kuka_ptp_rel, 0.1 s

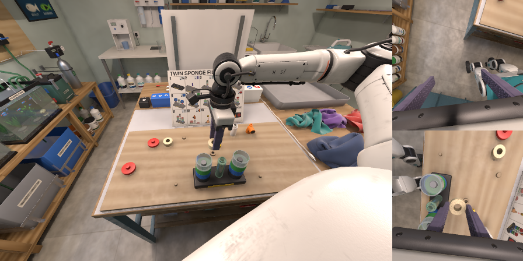R joints 108 60 -105 119 -82 86 -10, 398 -257 1001, 2 0 -100, 92 -39 1, 45. L joints 28 101 9 137 -54 106 -129, 231 335 1129, 0 0 -100, 0 -100 0, 128. Torso joints 403. Base. Head -29 44. Camera 142 -39 1375, 63 -34 -70, -48 -88 0

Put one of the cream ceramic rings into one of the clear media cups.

R: PTP_REL {A1 1.87, A2 3.07, A3 1.24, A4 2.95, A5 1.64, A6 2.43, A7 0.26}
R: GRIP(35.5)
L: PTP_REL {A1 -0.16, A2 0.09, A3 0.06, A4 -0.02, A5 -0.02, A6 -0.11, A7 -0.05}
